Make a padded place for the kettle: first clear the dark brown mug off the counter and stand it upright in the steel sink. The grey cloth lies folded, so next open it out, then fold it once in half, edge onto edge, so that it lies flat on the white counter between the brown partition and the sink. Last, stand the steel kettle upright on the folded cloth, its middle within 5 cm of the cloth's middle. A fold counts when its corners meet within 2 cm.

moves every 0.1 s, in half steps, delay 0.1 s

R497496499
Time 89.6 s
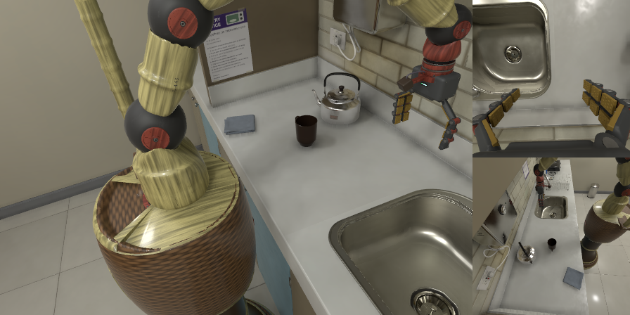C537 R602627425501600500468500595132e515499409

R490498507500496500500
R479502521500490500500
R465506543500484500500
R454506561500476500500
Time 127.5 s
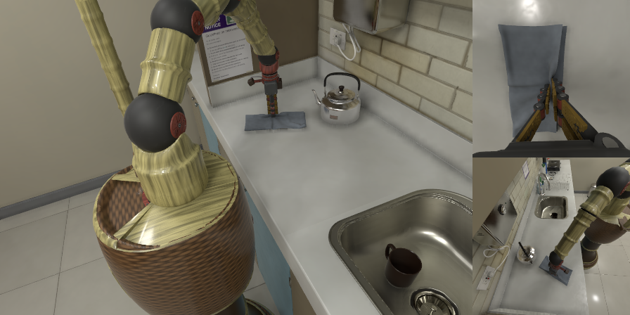C537 R515676561501599513506486599004e482535484

R496484480535500499500
R498486480535500497500
R499490477533500498500
R499490477531500499500
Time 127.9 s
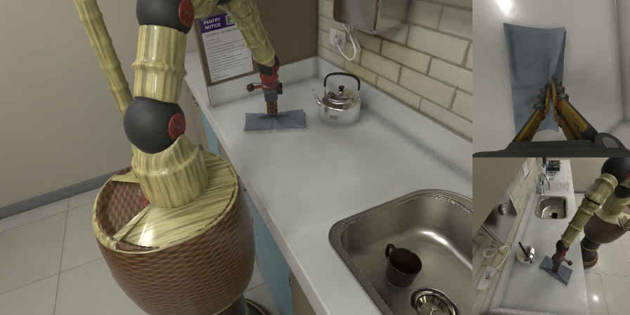C537 R514673557503591540505460591004e481528470

R497490478531500499500
R495492477530500497500
R494496475528500497500
R493496479525500498500e479550442
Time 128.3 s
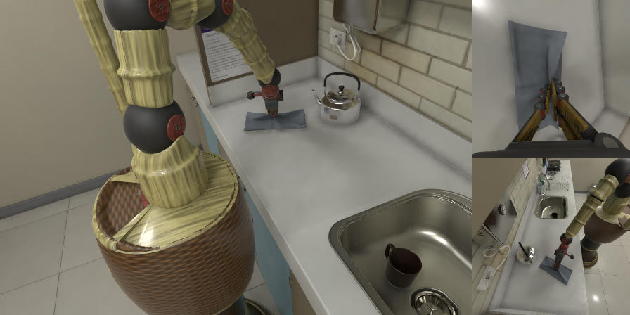C537 R514672553505582557504443582003e476536454

R493498479523500499500e497524470
R497500484518500498500e505510488
R499498492e506506498
Re506504505
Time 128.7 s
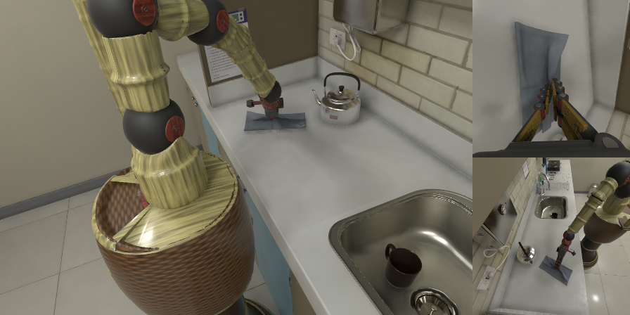C537 R514671550505573568504431573003e473542444

hold
hold
hold
hold
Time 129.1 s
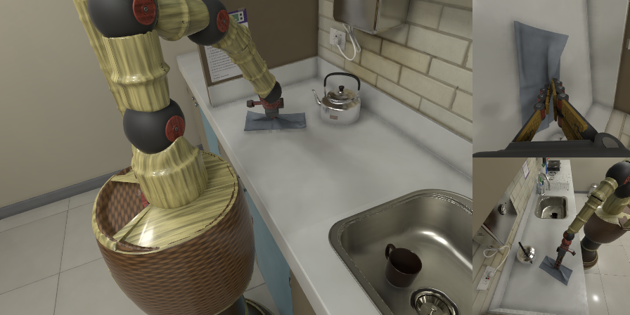C537 R514671550505573568504432573003e473542444

R498496480503500501500
R496494461506500500500
R495494445508500499500
R493492439508500499500
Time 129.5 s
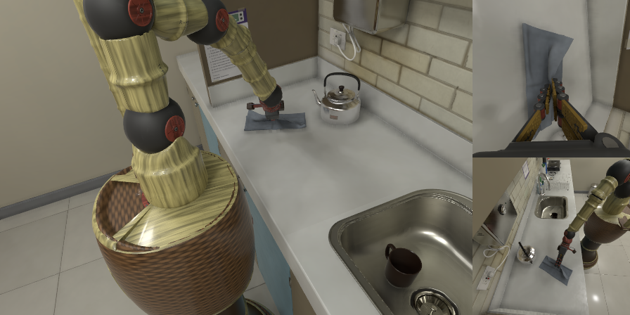C537 R513671543505571571504429571003e473540440

R494492435506500500500
R495494437506500500500
R495496437506500500500
R493500437
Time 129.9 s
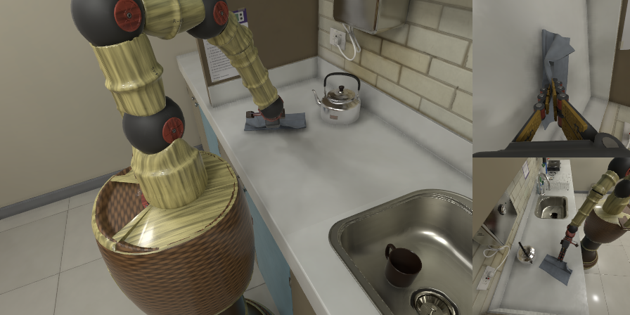C537 R512670531505568574504426567003e474536437

R492500435
R494500435
R495500437
R495502437
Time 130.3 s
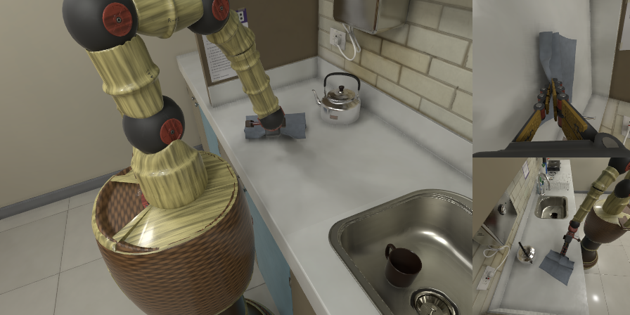C537 R511671516505567574504426567003e475531431

R494510441
R494520447
R494526462
R497522478
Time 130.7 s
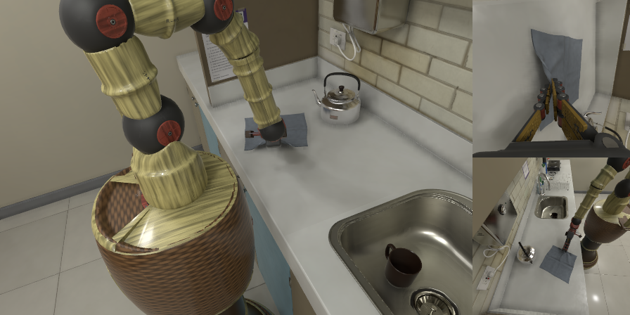C537 R510675506505567574504426567003e478531428

R499512490
hold
hold
hold
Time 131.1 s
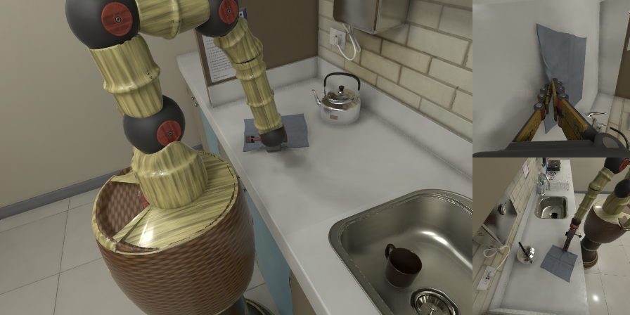C537 R510677504505567574504426567003e480533429

R499496498502500499525
hold
hold
hold
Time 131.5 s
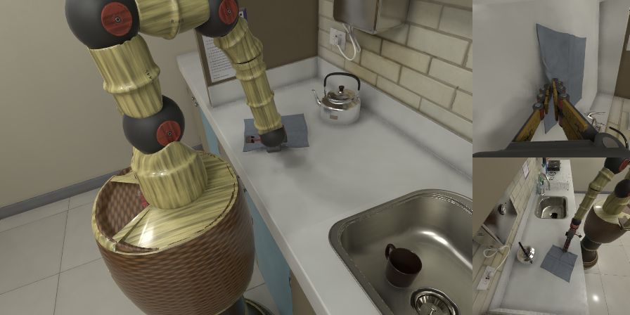C537 R511677504505567574504425567010e480533429

R497496497
hold
hold
hold
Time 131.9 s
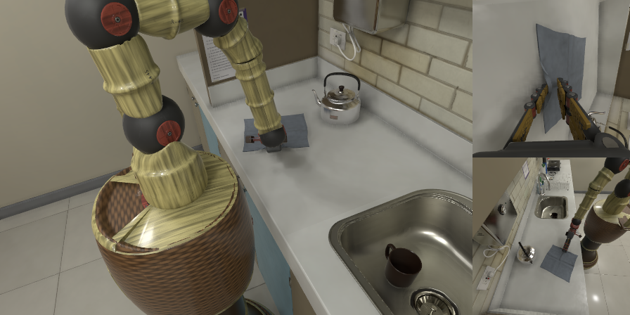C537 R510677504505567574504425566028e480533429

hold
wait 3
R497498499
R497500499
hold
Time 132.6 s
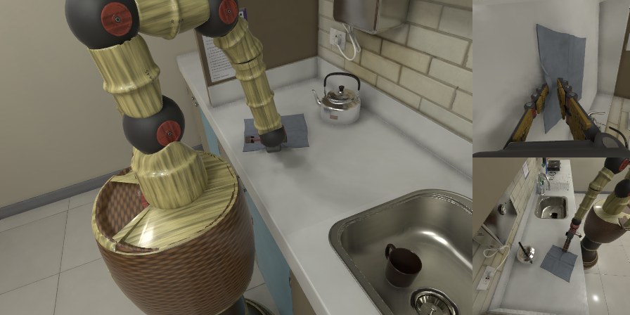C537 R510677504505567574504425566027e480533429

hold
R498484486
R499468477498500501500
R500442481492500502500
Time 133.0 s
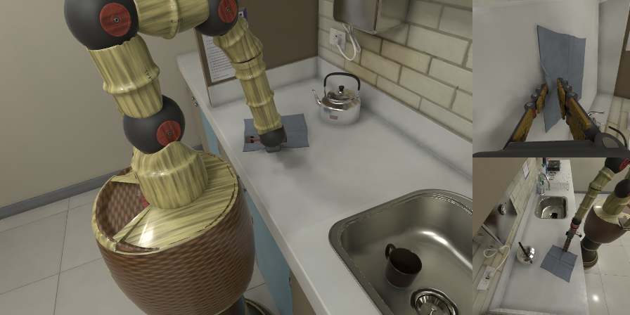C537 R510675502505567574504426567028e479530427

R499426498487498506500
R501420529480496509500
R503426556476496510500
R507442580468498506500
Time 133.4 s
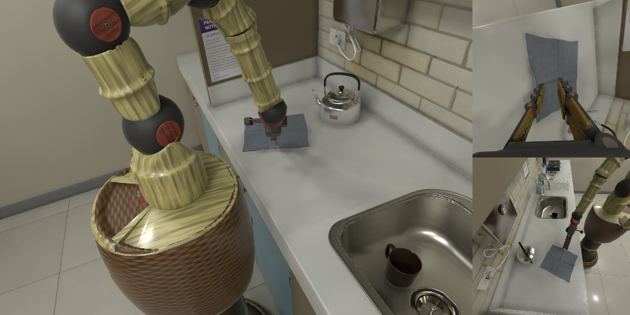C537 R510661505501575567506434574029e477518427

R506462586465498503500
R506474578468498500500
R503482562475500500500
R503482556479500500500
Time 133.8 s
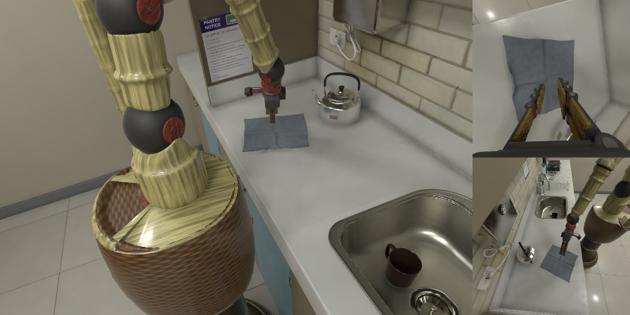C537 R512655523500588547506453588029e480504444

R504480553481500500500
R504482551483500499500
R504484551483500499500
R504482553481500500497
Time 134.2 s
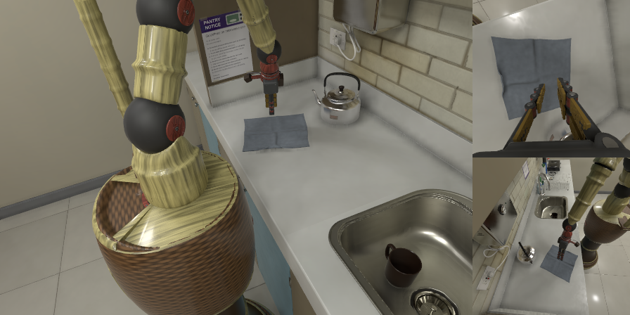C537 R512652536499595532506468595029e482499463

R505480563477500499500
R507478575472500498500
R508478579470500499500
R509480575472500498500
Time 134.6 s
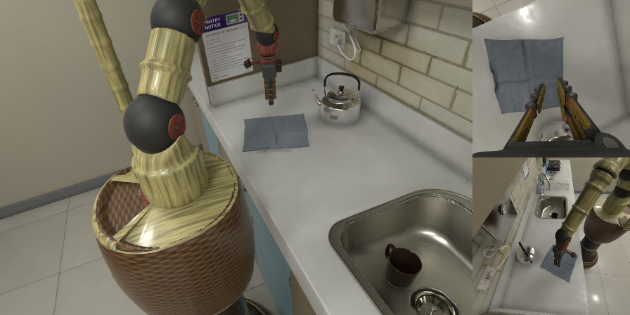C537 R513649549499599515506485599026e481504471

R506484559479502498500
R503486537485502499500
R499488517493500498500
hold
